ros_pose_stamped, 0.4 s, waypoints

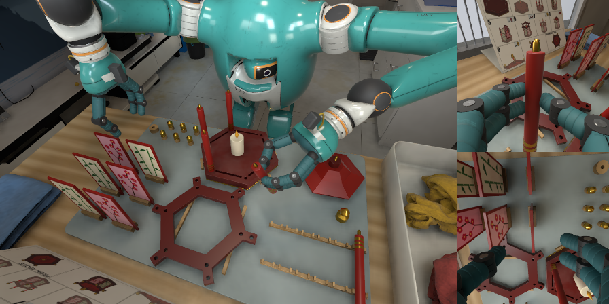R 552 -177 1019, 0 0 -100, -100 0 0, 60, tips 0 -39 145, 12 38 147, -12 38 147. L 576 147 969, 63 -65 -43, -69 -72 7, 11, tips 0 15 144, 12 -14 146, -12 -14 146. Base. Camera 848 190 1340, -62 -27 -74, -33 94 -7
right_pose: {position: {x: 0.5521, y: -0.1770, z: 1.0193}, orientation: {x: 0.709, y: -0.705, z: 0.000, w: 0.003}}
right_gripper: {position: 0.0599}
right_thumb: {thumb_x: 0.0000, thumb_y: -0.0390, thumb_z: 0.1452}
right_index: {index_x: 0.0115, index_y: 0.0383, index_z: 0.1469}
right_middle: {middle_x: -0.0115, middle_y: 0.0378, middle_z: 0.1466}
left_pose: {position: {x: 0.5762, y: 0.1466, z: 0.9690}, orientation: {x: 0.792, y: -0.299, z: 0.482, w: 0.226}}
left_gripper: {position: 0.0114}
left_thumb: {thumb_x: 0.0000, thumb_y: 0.0146, thumb_z: 0.1443}
left_index: {index_x: 0.0115, index_y: -0.0138, index_z: 0.1462}
left_middle: {middle_x: -0.0115, middle_y: -0.0139, middle_z: 0.1462}
base: {forward: 0.0000, left: 0.0000, turn_left: 0.000}

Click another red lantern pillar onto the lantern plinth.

right_pose: {position: {x: 0.5523, y: -0.1768, z: 1.0200}, orientation: {x: 0.709, y: -0.705, z: 0.000, w: 0.002}}
right_gripper: {position: 0.0604}
right_thumb: {thumb_x: 0.0000, thumb_y: -0.0392, thumb_z: 0.1452}
right_index: {index_x: 0.0115, index_y: 0.0382, index_z: 0.1470}
right_middle: {middle_x: -0.0115, middle_y: 0.0377, middle_z: 0.1467}
left_pose: {position: {x: 0.5449, y: 0.1090, z: 0.9791}, orientation: {x: 0.682, y: -0.371, z: 0.542, w: 0.321}}
left_gripper: {position: 0.0002}
left_thumb: {thumb_x: 0.0000, thumb_y: -0.0100, thumb_z: 0.1315}
left_index: {index_x: 0.0115, index_y: 0.0065, index_z: 0.1369}
left_middle: {middle_x: -0.0115, middle_y: 0.0064, middle_z: 0.1368}
base: {forward: 0.0000, left: -0.0001, turn_left: 0.000}
